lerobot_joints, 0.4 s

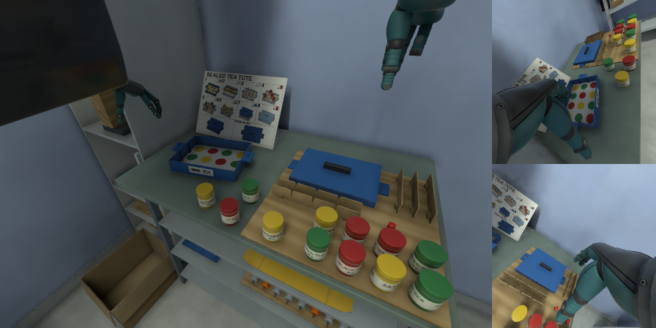R joints 7 147 -35 140 60 -6 74, 377 -411 418, 0 0 -100, 100 0 0, 96, tips 15 -12 123, 24 105 124, 6 106 125, -10 40 66. L joints -44 61 12 143 53 -50 -7, 305 246 244, 0 0 -100, -71 71 0, 96, tips 15 12 123, 21 -106 124, 4 -106 125, -13 -107 122. Torso joints 537. Base. Camera -103 -401 532, 69 43 -59, 50 -87 -5
{"right_j1.pos": 6.7, "right_j2.pos": 147.0, "right_j3.pos": -35.2, "right_j4.pos": 139.8, "right_j5.pos": 60.0, "right_j6.pos": -6.1, "right_j7.pos": 73.6, "right_grip.pos": 100, "right_thumb_x.pos": 15.0, "right_thumb_y.pos": -12.3, "right_thumb_z.pos": 123.0, "right_index_x.pos": 23.7, "right_index_y.pos": 105.4, "right_index_z.pos": 124.3, "right_middle_x.pos": 5.9, "right_middle_y.pos": 106.1, "right_middle_z.pos": 125.3, "right_ring_x.pos": -10.0, "right_ring_y.pos": 40.3, "right_ring_z.pos": 66.0, "left_j1.pos": -44.2, "left_j2.pos": 60.9, "left_j3.pos": 11.6, "left_j4.pos": 142.7, "left_j5.pos": 53.2, "left_j6.pos": -49.8, "left_j7.pos": -7.0, "left_grip.pos": 100, "left_thumb_x.pos": 15.1, "left_thumb_y.pos": 12.0, "left_thumb_z.pos": 123.1, "left_index_x.pos": 21.1, "left_index_y.pos": -105.7, "left_index_z.pos": 124.2, "left_middle_x.pos": 4.0, "left_middle_y.pos": -106.2, "left_middle_z.pos": 125.3, "left_ring_x.pos": -12.5, "left_ring_y.pos": -106.9, "left_ring_z.pos": 121.5, "t1.pos": 537.1, "forward.pos": 0.0, "left.pos": 0.0, "turn_left.pos": 0.0}

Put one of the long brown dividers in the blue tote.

{"right_j1.pos": 6.8, "right_j2.pos": 147.0, "right_j3.pos": -35.4, "right_j4.pos": 139.9, "right_j5.pos": 59.9, "right_j6.pos": -6.1, "right_j7.pos": 73.6, "right_grip.pos": 100, "right_thumb_x.pos": 14.9, "right_thumb_y.pos": -11.9, "right_thumb_z.pos": 123.1, "right_index_x.pos": 23.1, "right_index_y.pos": 105.6, "right_index_z.pos": 124.3, "right_middle_x.pos": 5.9, "right_middle_y.pos": 106.2, "right_middle_z.pos": 125.3, "right_ring_x.pos": -10.0, "right_ring_y.pos": 40.3, "right_ring_z.pos": 65.9, "left_j1.pos": -44.6, "left_j2.pos": 60.8, "left_j3.pos": 11.8, "left_j4.pos": 142.8, "left_j5.pos": 53.1, "left_j6.pos": -49.8, "left_j7.pos": -7.1, "left_grip.pos": 100, "left_thumb_x.pos": 15.0, "left_thumb_y.pos": 12.0, "left_thumb_z.pos": 123.1, "left_index_x.pos": 21.1, "left_index_y.pos": -105.6, "left_index_z.pos": 124.2, "left_middle_x.pos": 4.0, "left_middle_y.pos": -106.2, "left_middle_z.pos": 125.3, "left_ring_x.pos": -12.6, "left_ring_y.pos": -106.9, "left_ring_z.pos": 121.5, "t1.pos": 537.1, "forward.pos": 41.6, "left.pos": 0.0, "turn_left.pos": 0.0}
